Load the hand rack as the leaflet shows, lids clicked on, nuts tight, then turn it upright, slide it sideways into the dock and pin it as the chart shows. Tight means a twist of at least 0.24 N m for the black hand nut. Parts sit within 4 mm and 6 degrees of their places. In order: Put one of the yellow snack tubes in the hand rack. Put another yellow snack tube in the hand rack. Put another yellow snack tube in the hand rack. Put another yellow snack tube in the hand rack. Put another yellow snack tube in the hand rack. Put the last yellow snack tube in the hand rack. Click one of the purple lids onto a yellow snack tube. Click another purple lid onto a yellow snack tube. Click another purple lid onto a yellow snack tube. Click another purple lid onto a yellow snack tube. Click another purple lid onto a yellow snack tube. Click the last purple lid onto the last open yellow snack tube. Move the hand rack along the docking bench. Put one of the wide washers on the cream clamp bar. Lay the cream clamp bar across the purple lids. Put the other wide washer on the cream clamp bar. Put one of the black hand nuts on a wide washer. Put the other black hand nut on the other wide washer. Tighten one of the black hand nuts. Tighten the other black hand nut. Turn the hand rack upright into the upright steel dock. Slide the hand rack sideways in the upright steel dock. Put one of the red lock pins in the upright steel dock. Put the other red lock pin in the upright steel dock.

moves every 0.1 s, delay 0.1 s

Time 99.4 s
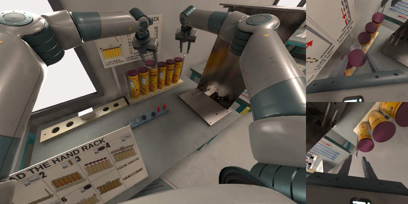C547 R561580458523585547410500544040e581524347 L496579414517586547594499467072e421520324

hold
R498498498
R497498497
hold
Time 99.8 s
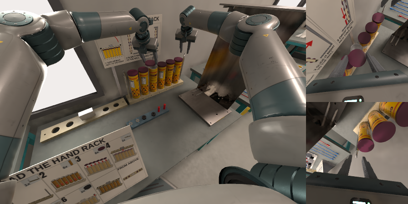C547 R561580458523585547410500544040e581524347 L496579414517587547594499467072e422520324

hold
hold
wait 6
L502503507503501499500
L505509516507501498500
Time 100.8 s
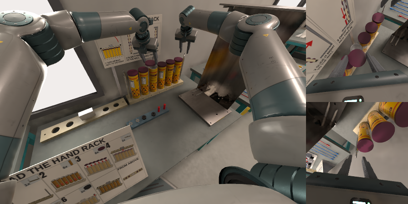C547 R561580458523585547410500544040e580524347 L496579414517586547594499467072e422520324

L509516527512501496500
L510520531515500495500
L508523524514500495500
L505522513511500497500
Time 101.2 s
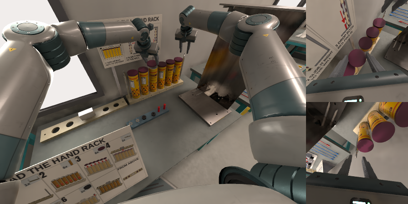C547 R561580458523585547410500544040e580524347 L498584423521580557594500466072e422525325

L503516507
L502509506502500500500
R500498498 L501506506494500502500
L500508503487500504500
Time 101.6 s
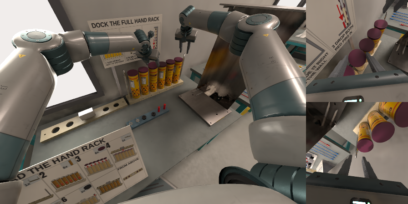C547 R561579458523585547410500544040e581524347 L500590427522575562594500466072e422530326

L499510499484500505500
L499512495485500505500
hold
hold
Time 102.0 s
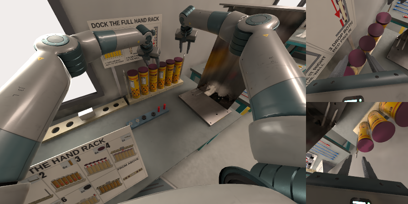C547 R561580458523585547410500544040e580524347 L500593427517586548594500466072e433533328

L499505497498500501500
hold
hold
hold
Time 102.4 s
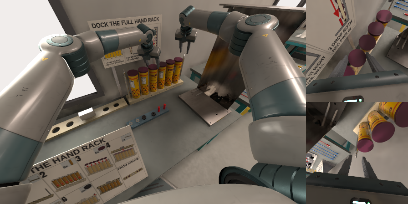C547 R561580458523585547410500544040e580524347 L500593427517586548594500466072e434533328

L499505498499500500517
hold
hold
hold
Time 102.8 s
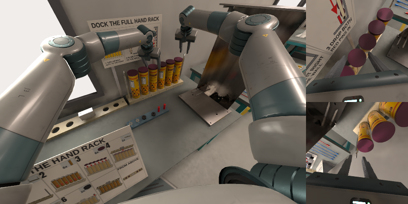C547 R561580458523585547410500544040e580524347 L500595427517587547594500466089e435533328

L498491493
L495480488
L485470480
L469463472500502500500
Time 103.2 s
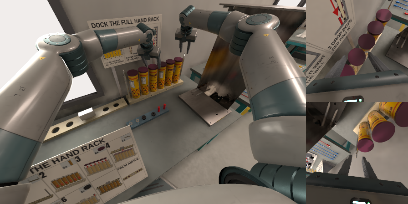C547 R561579458523585547410500544040e580524347 L499591425517587547594500466089e433532328

L453465465500504500500e439472484
L440473461500505500500
L433483459499506500500
L430490458499507500500
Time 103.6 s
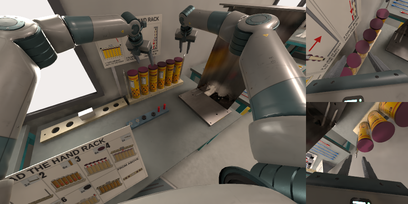C547 R561579458523585547410500544040e580524347 L485581415518586547593501463089e415522323

L429495458499507500460
L430497459499507500460
L437498462499506500460
L448499469499505500484
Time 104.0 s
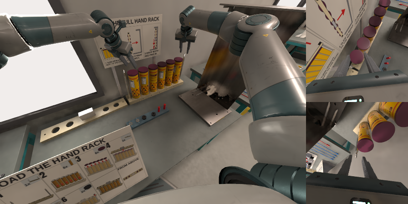C547 R561580458523585547410500544040e581524347 L462579402522586546590501456049e389520313

L465500478499504500500
L481500488
hold
hold
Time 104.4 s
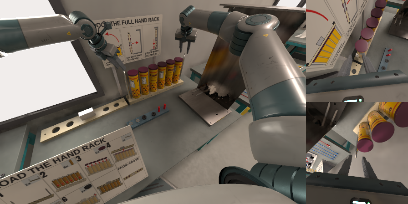C547 R561579458523585547410500544040e581524347 L451579396524587544588500452040e376522305

hold
hold
L499499498
hold
hold
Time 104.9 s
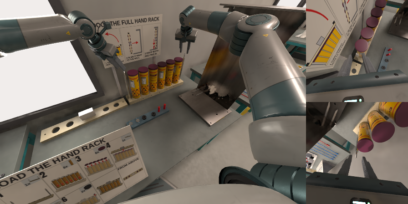C547 R561579458523585547410500544040e581524347 L451579395524587544588500452040e376522304

hold
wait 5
R504508503500501499500 L502509503500500499500e504505505
R508518507 L504519508
R510526511 L507527512
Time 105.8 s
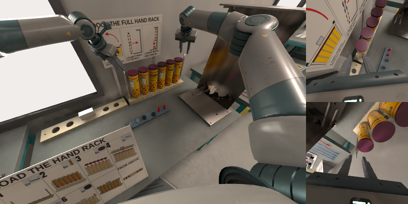C547 R562582459524585547411500545040e579526348 L451582397524587544588500452040e376523305

R509526513 L507528513
R506519509 L506519509
hold
hold
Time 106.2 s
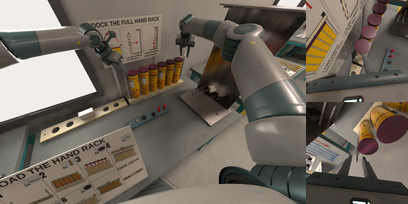C547 R564589462524585547411501545040e577531349 L453589400524587543588499452040e378527307

hold
hold
R500499498501501500460 L500500499500500500461
hold
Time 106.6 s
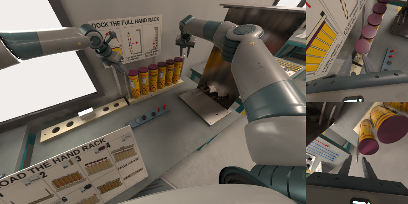C547 R565589463524585547411500545040e577531350 L453589400524587544588500452040e378527308

L500499499
R500498498500500500500
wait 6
L501498498
hold
hold
R500490498 L501490498
R499482498 L500482498
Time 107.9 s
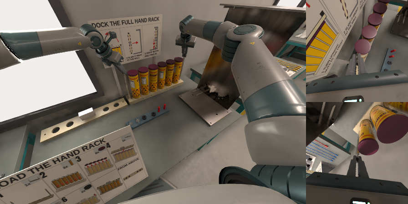C547 R565589463524585547411500545007e577531349 L453589400524587544588500452008e379527308

R499474498 L500474498
R499470496 L499471498
R499474495 L499475496
R499483494
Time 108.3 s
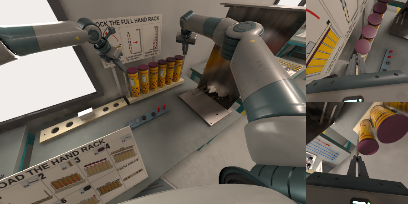C547 R564584462524585546411501545007e576529348 L453584399524587543588499452008e379524306

hold
hold
hold
hold
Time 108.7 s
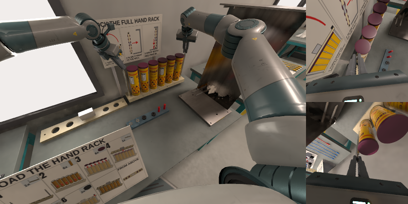C547 R564581462524585547411500545007e575527348 L453581400524587543588500452008e379523307

hold
hold
L500495497
hold
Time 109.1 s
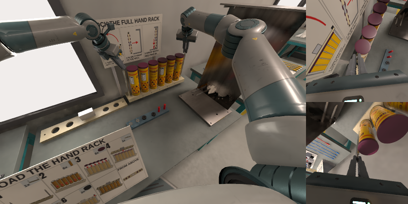C547 R564581462524585547411500545007e576527348 L453581399524587543588500452008e379523307

hold
R499495489 L500496489
R499495479 L499496480
R498494466 L498495467
R496495455 L496495457500500499500e479496482
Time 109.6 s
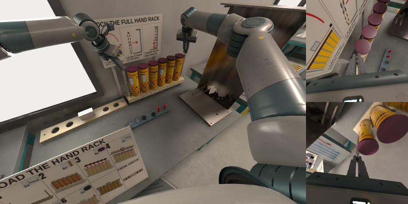C547 R564581459524585547411500546007e579526347 L453581396524587544588500452008e378523305

R492495450 L492495451e476495478
R487496449 L488497450e473496475
R482497450 L483497451e472498473
R478497452 L479497453e470500470
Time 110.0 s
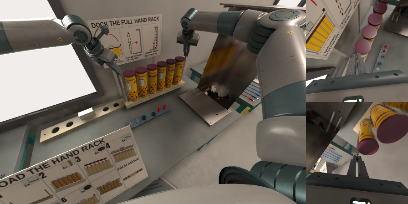C547 R562581445525584548411500546007e593521342 L450581382524587543588500452008e370520299

R474497454 L474498455
R470496457 L471497458
R466497460 L467498460
R463497462 L465498463
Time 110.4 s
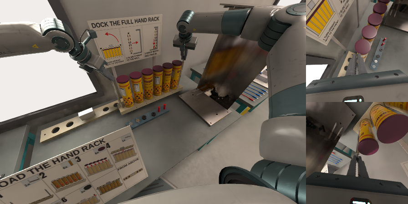C547 R554582431525585547411500546007e598518339 L442581368524587543588500452008e360520288

R462498464e486492503 L463498464
R462498465e484491503 L463499466
R464500466e483493504 L465500468
R469502470e483496505 L469503471
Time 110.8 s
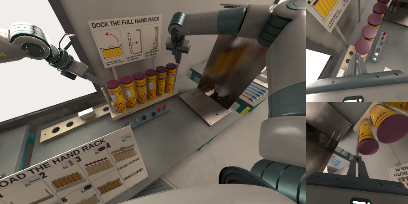C547 R540582419525585547411500546007e594514339 L429582356524587543588500452008e348525272

R478508478e487500505 L478509479
R488513487 L488514487
R495516494 L496516494
R500513497499499500500 L500513498
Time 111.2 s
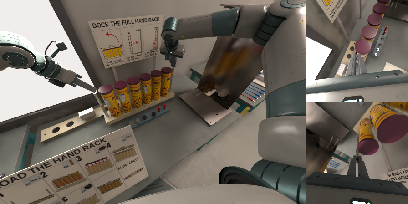C547 R535586414525584548411500546007e592514341 L424586352524587544588500452008e344528266

R501508497 L501507498
hold
hold
hold
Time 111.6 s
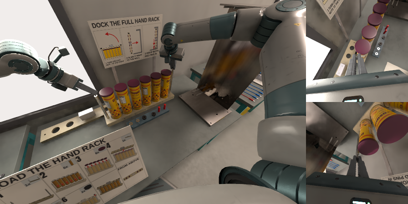C547 R535589414525585547411501545007e592516341 L423589351524587543588499452008e343530266

hold
hold
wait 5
R501500498500500500529 L502499499501500500529
hold
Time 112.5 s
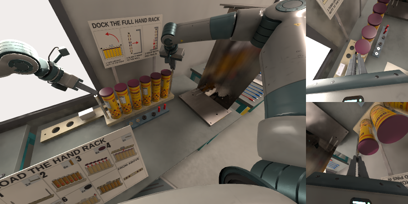C547 R535589414525585547411501545007e592516341 L423589351524587543588499452008e343530266

hold
hold
R499495497 L498495496
R496484491 L495483491e498492491
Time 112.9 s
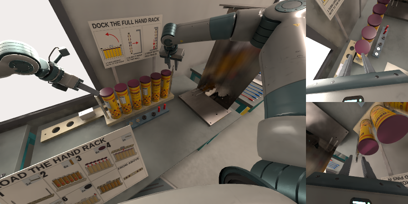C547 R534589414525585547411501545036e591516342 L423589352524586544588500452037e343530266

R493474479499499501500 L490477486500504501500
R492468462498495501500 L485482485500515505500
R492474446495491502500 L479500489499527509500
R491488434493486503500 L476520497499538512500
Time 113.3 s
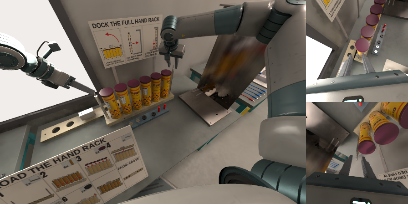C547 R532582407522585547409500543036e593512340 L420584348526587542583502445037e341528262

R486507431490483503500e522498489 L475536504499544514500
R476525434488480502500e509505498 L474544507499547514500
R465537441486479501496e493511508 L474546507500549515500
R457545448485477499500e479516516 L472547507500549515500
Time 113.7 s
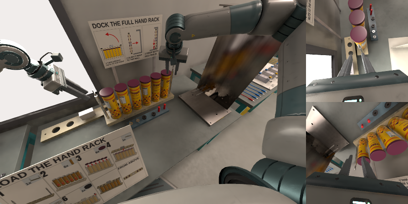C547 R526584386512590542403501524035e600510336 L411595350529592527547511412037e340534262

R451550454485477499500 L472547507500549515500
R449552459486478498500 L471547507500549516500e511514528
R449552462487479499500 L471546507500549516540e513513530
R449552463487480499500 L471546508500549516540e513512528
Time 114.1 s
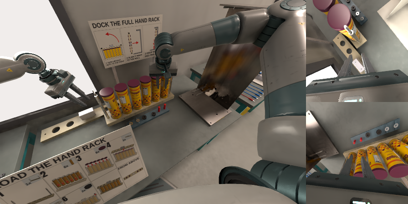C547 R508602370504596527400505496032e588518343 L401613352523597510484514402051e344540271

R449551464488480499500 L470546508500549515540e514513528
R449551464488480499500 L470545509500549515537
R449551464488480499500 L471542509500546515500
R450551465488481499500 L475536508500540513500
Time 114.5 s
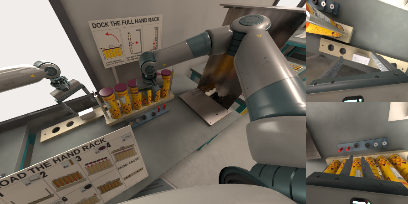C547 R491619359501599514404505473032e572528350 L391628355510600501433507426114e348544279

R452551466489482500500 L481527506500530510500
R457551469490483500500e451541508 L489515503501518506500
R466549475492486500500e460537505 L496506501
R478543483495491500500
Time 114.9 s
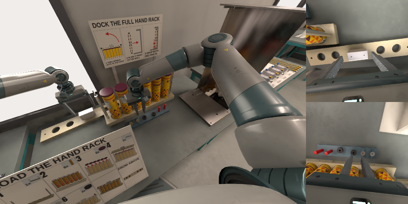C547 R478634349501600503410502456032e560538353 L386635357501600499416501446114e350547282

R489533491
R497519496
hold
hold
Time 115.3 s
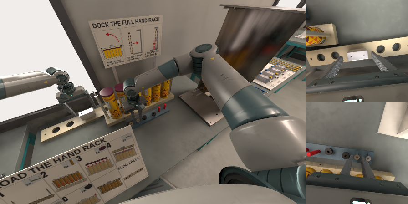C547 R474645346501600500413501451032e552547354 L386635357501600500416501447114e350547282

hold
hold
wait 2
R503499500 L502499500
R504499500
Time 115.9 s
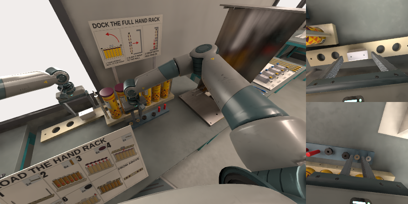C547 R474645347501600500413501451032e552547354 L386635357501600500416501446114e350547282

hold
hold
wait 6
R501501499 L501499499
R500507499 L499506499500500501500
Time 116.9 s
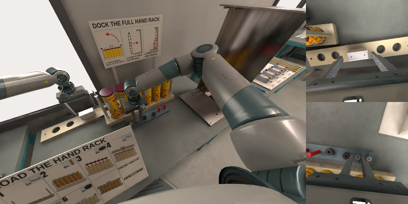C547 R474645347501600500413501451032e553547354 L386635357501600500416501446114e350547282

R499513498500499501500 L497514499
R499513498 L497523499
R499508499500500501480 L498529499500500501500
R500502500500500500500 L500529499
